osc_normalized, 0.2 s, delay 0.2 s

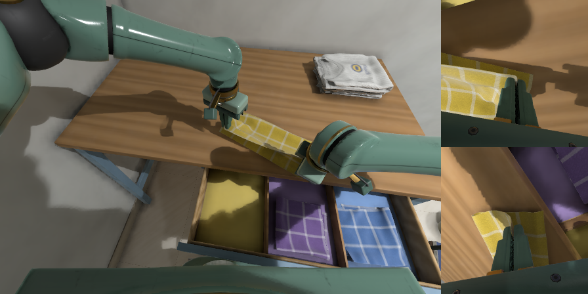R 403 -235 846, 38 -20 -90, -74 52 -43, 2. L 526 -18 857, 3 -7 -100, 58 82 -4, 2. Base. Head 0 57. Camera 172 0 1274, 54 0 -84, 0 -100 0

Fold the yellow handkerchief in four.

[0.035, -0.031, 0.072, 0.011, 0.012, -0.013, 1.00, 0.059, -0.042, 0.104, -0.031, -0.012, -0.002, 1.00, 0.000, 0.000, 0.000, 0.000, 0.000]
